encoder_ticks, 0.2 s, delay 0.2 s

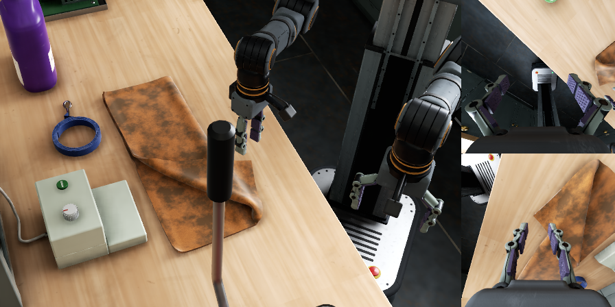R joints 2 8 113 9 -112 -71, 427 -240 79, 4 2 -100, 96 -26 4, 40. L joints 46 -17 69 -13 -116 7, 599 83 204, 0 0 -100, 0 -100 0, 106. Torso joints 883. Camera 1313 58 1103, -61 -23 -75, -39 92 3
2068,2134,3334,2151,775,1236,40,2575,1849,2830,1896,732,2127,106,883

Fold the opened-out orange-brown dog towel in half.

2073,2105,3229,2106,845,1209,40,2576,1850,2828,1896,733,2127,106,883
